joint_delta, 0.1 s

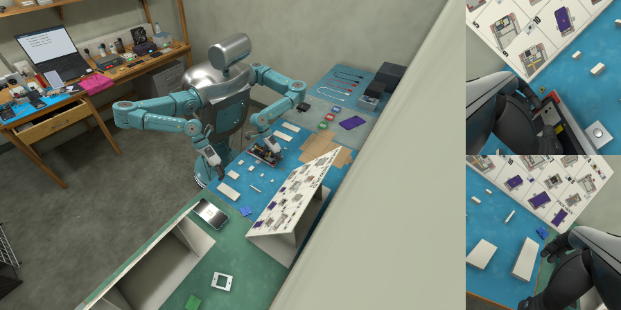R joints 8 107 12 136 72 -58 60, 473 -325 96, 0 0 -100, 100 0 0, 75, tips 15 2 124, 21 91 125, 4 92 125. L joints 108 6 -97 100 56 -93 108, 539 -26 17, -1 -1 -100, -98 -22 1, 19, tips 17 -24 106, 17 -70 107, 7 -44 68. Torso joints 147. Base. Camera 999 -622 846, -54 41 -73, 63 78 -2

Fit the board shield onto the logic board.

R498501501499500501500499t500500500i500500500m500500500 L499500499501499501501509t498507500i499495501m500500504
